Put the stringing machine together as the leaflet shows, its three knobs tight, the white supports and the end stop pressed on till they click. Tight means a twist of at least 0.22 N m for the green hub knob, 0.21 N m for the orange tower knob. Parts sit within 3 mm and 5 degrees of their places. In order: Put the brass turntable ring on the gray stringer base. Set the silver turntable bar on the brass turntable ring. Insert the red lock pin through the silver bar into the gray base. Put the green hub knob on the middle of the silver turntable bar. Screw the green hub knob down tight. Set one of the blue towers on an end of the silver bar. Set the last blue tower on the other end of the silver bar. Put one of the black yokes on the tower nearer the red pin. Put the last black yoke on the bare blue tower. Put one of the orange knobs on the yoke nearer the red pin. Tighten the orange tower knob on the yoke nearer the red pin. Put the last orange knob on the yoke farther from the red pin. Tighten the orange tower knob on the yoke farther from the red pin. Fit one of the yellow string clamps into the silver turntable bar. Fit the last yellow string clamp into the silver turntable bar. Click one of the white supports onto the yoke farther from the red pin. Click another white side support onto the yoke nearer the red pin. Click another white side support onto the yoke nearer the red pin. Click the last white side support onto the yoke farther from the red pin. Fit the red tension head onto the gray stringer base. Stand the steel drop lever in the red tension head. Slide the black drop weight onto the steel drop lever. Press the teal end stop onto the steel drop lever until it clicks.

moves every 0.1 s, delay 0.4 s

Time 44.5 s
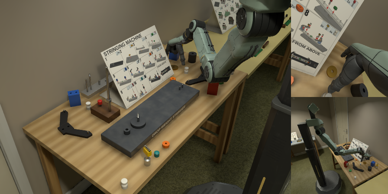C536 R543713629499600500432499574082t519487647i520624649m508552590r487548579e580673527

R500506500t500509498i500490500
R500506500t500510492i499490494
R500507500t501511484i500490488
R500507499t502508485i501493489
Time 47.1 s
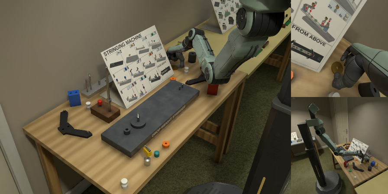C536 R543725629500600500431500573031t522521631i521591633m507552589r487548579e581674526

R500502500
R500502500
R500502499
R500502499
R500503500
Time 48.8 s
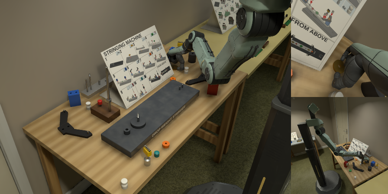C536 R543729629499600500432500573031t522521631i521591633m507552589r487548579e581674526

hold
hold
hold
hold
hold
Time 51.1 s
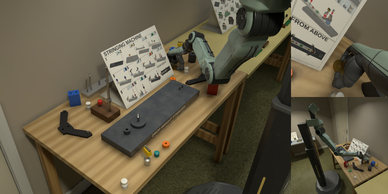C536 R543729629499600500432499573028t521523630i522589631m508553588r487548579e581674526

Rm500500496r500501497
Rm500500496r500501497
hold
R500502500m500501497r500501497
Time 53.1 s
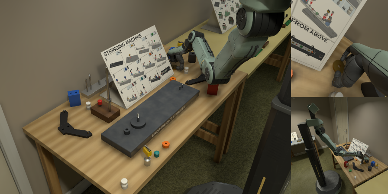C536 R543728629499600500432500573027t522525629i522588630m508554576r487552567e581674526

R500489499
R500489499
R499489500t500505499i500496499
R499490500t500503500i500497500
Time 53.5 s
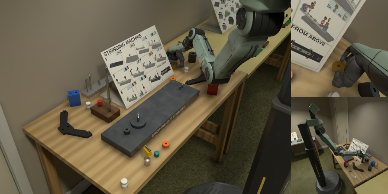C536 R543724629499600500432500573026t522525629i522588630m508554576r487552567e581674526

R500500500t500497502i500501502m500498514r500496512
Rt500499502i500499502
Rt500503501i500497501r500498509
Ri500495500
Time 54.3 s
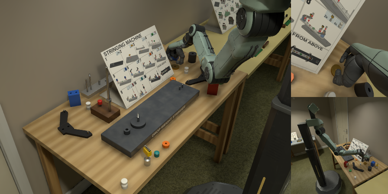C536 R543719629499600500432500573015t522532629i523579630m508552589r487548579e581674526

Rt500491500i498512500
R500502500t500488500i498514500
R501503501t499489502i498511502
R501505501
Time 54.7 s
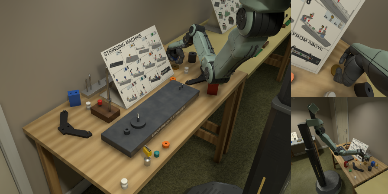C536 R543719629499600500432500573007t522537629i524573630m508552590r487548579e581674526

R501506501t499497502
R501506501
R502506502
R502507502
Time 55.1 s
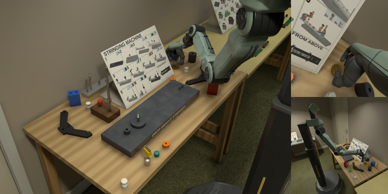C536 R544720629499600500432500573029t522523630i522590632m508552590r487548579e581674527

R502507501
R501506501
R501506502
R502506502
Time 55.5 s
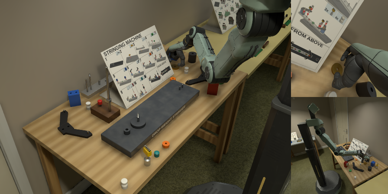C536 R544723630499600500432500573031t521521631i521591632m508552590r487548579e581673527

R502505501
R501504500
hold
hold
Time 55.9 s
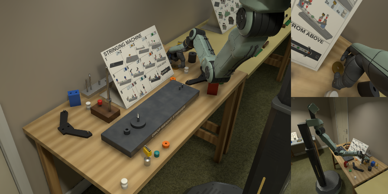C536 R545726631499600500432500573031t521521631i521591632m508552590r487548579e581673527

hold
R500501500
hold
R500501500
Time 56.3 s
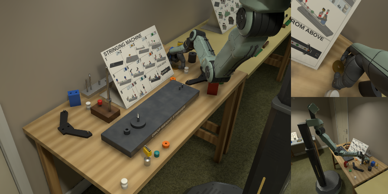C536 R545727631499600500432500573031t521521631i521591632m508552590r487548579e581673527

R500502500
R500502500
R500502500
hold
R500502500
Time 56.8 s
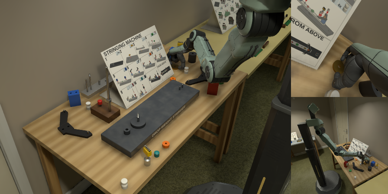C536 R545728631499600500432500573031t521521631i521591632m508552590r487548579e581673527

hold
R500502499
R500503499500501500500
Ri500501501
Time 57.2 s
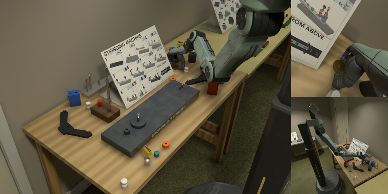C536 R545729631499600500432499573031t521521631i521591632m508552590r487548579e581673527

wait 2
Rt501503497i500497498
Rt501505497i500495498
Rt501504498i501495498
Rt500499501i500500501
Rt500501501i500498500m500500497r500500498
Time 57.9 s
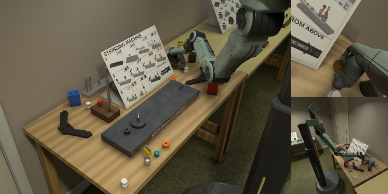C536 R545729631499600500432499574031t521521631i522591632m508552590r487548579e581673527

Rt500502501m500499496r500500496
R500502500t501504498i501496498m500500496
Rt501505498i501495499m500500496r500500496
Rm500500496r500500497
Rm500500496r500500497
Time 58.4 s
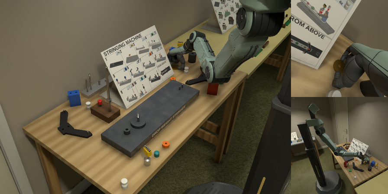C536 R545729631499600500432499574028t522523630i522589631m508553589r487548579e581673527

Rm500500496r500501497
hold
Rm500501497r500501498
hold
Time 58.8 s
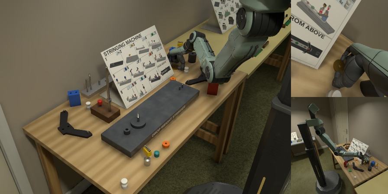C536 R545729631499600500432499574026t522525629i522588630m508552583r487548574e581673527

Rr500502499
R500500500
hold
R500499500
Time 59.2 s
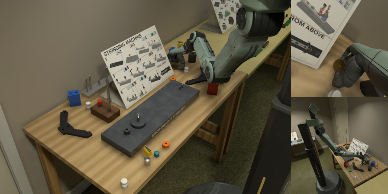C536 R545729631499600500432499574027t522525629i522588630m508553578r487549570e581673527

R500498500
R500498500
R500497500
R500497500
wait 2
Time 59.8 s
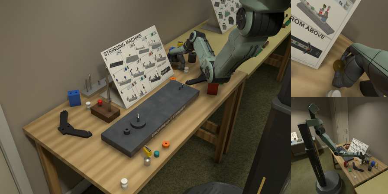C536 R545729631499600500432499574026t522525629i522588631m508553578r487551570e581673527

hold
hold
hold
hold
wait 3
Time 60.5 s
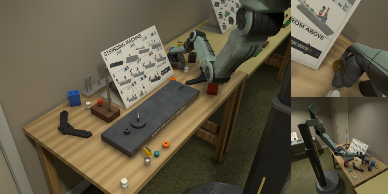C536 R545728631499600500432499574026t522525629i522588631m508553578r487551570e581673527

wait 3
Rt500504499i501495498
R500500500t500507498i501493497
Rt500508498i501492497m500500499r499500499
Rt500509498i501491497
Rm500501499r500500498
hold
Rm500500499
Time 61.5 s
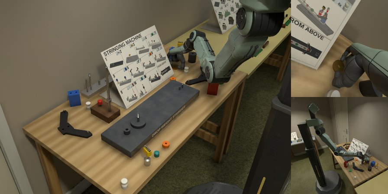C536 R545728631499600500432499574026t522525629i522587630m508553577r487551569e581673527

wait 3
R500499500
R500498500
hold
R500498500
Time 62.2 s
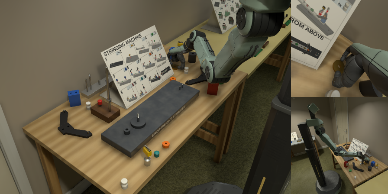C536 R545728631499600500432499574026t522525629i522587630m508554576r486551567e581673527

hold
hold
hold
hold
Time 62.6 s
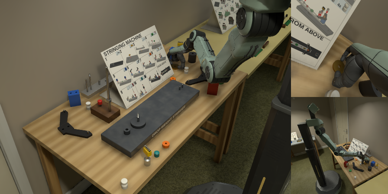C536 R545728631499600500432499574026t522525629i522587630m508554576r486551567e581673527

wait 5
R500500499
R500501499
hold
R500501500
R500502500
hold
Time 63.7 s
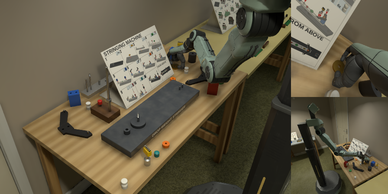C536 R545728631499600500432499574026t522525629i522587630m508554576r486551567e581673527

hold
Rt500507498i501493498
Rt500502499i500498499
Rt500499500i500501500
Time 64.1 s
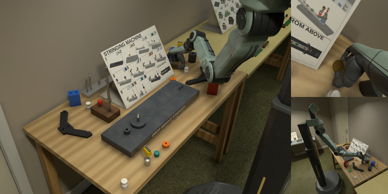C536 R545728631499600500432499574026t522525629i522587630m508554576r486551567e581673527

hold
Rt500498500i500501500
Ri500502500
Rt500498501i500502501
Rm500499503r500499503
Rm500499508r500499506
Rm500498509r500499506
Rm500500507r500499507
Rm500500506r500499506
hold
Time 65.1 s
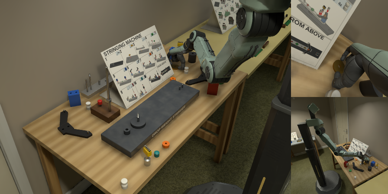C536 R545728631499600500432499574030t522522630i522590631m508553576r487551568e581673527

Rr500499502
hold
hold
R499500499
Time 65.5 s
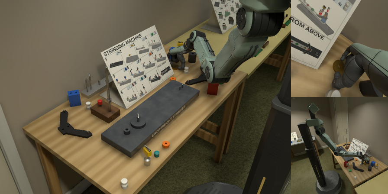C536 R545728631499600500432499574030t522522630i522590631m508552587r487549577e581673527

R498500498
R497500498
R497501498
hold
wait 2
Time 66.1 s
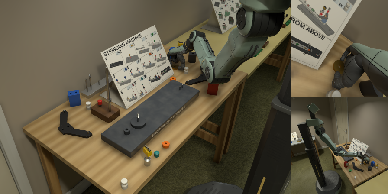C536 R545728630499600500432499574030t522522630i522590631m508552589r487548579e581674527

Rt500503499i500497499
Rt500505499i500495499
Rt500503499
Rt500499500i500499499
Rt500502500i501497499m500500499r500500499
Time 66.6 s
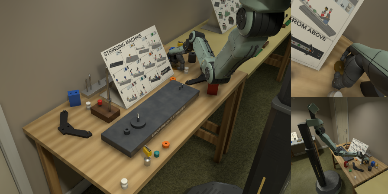C536 R544729630499600500432499574030t522522630i522590631m508552589r487548579e581674526

Rm500500497r500500497
Rt500504498i500496499m500500496r500500496
Ri500495499m500500496
Rm500500497r500501497
Rt500504499m500501497
Rt500505499i501494499m500501497r500501498
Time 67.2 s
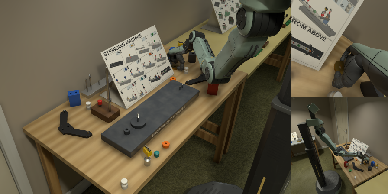C536 R544729630499600500432499574026t522524630i523587630m508552588r487548578e581674526

Ri501493498m500501497r500501497
Rt500506498m500500497
hold
Rt500507498i501491498m500500497r500501498
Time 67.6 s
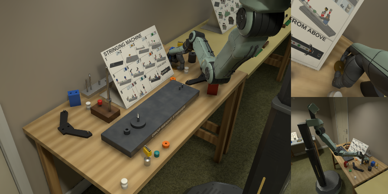C536 R544729630499600500432499574026t522525629i522587630m508552583r487549574e581674526

hold
Rm500501498r500501497
R500500500
hold
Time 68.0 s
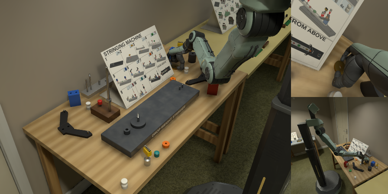C536 R544728630499600500432499574026t522525629i522587630m508553578r487550570e581674526

R500499499
R500498499
R500497500
R500497500
R500496500
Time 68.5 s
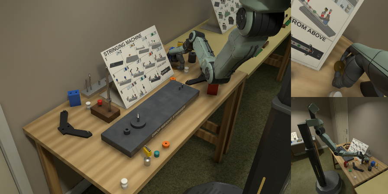C536 R544728630499600500432499574027t522525629i522587631m508554577r487551567e581674526

R500496500
R500496501
hold
hold
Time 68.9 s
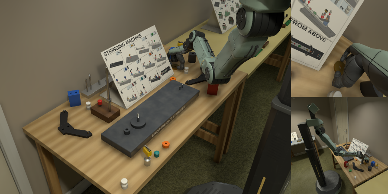C536 R544728630499600500432499574027t522525629i522587631m508554577r487551567e581674526

hold
hold
hold
R500497499
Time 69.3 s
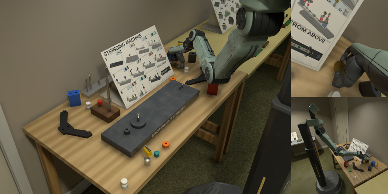C536 R544727630499600500432499574027t522525629i522587631m508554577r487551567e581674526

R500494499
R500489498
R501484496
R501480493500499500500
R502479490
R502480487
R503483485499499500500
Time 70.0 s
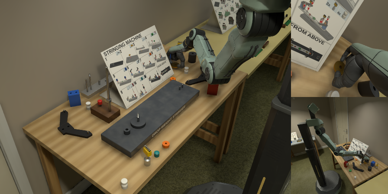C536 R544724629499600500432499574027t522525629i522587631m508554577r487551567e581674526

R503486483499498500500
R504488481
R505491477499499500500
R505492475499498500500
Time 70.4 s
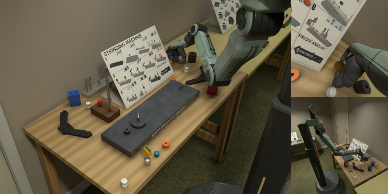C536 R545715625499600501432499573027t522525629i522587631m508554577r487551567e582676523

R506494473
R506495472500498499500
R505495472500497499500
R504496472499498500500
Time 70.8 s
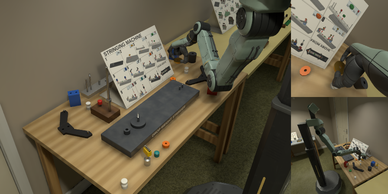C536 R547710617499600500430499572027t522525629i522587631m508554577r487551567e583679517

R503496472499498500500
R502496472499498500500
R499496473499497500500
R496497473499497500500
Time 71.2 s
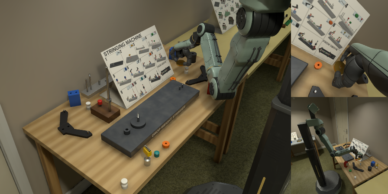C536 R549708604500600501428499569027t522525629i522587631m508554577r487551567e584684508

R494498474499497500500
R493498474499497500500
R491497475
R488498475499497500500
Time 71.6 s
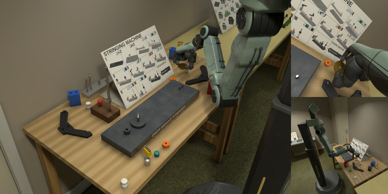C536 R550706592499600501426499567027t522525629i522587631m508554577r487551567e585687499

R486499475499497500500
R485499475500497500500
R486499475500497500500
R486498475500497500500
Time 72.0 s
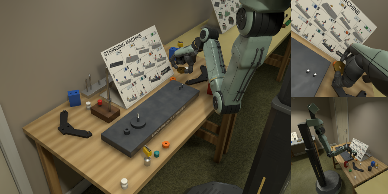C536 R547705581499600500423499564027t522525629i522587631m508554577r487551567e586689491

R486498476499497500500
R486499476499496501500
R486498476500496501500
R486498475500497500500
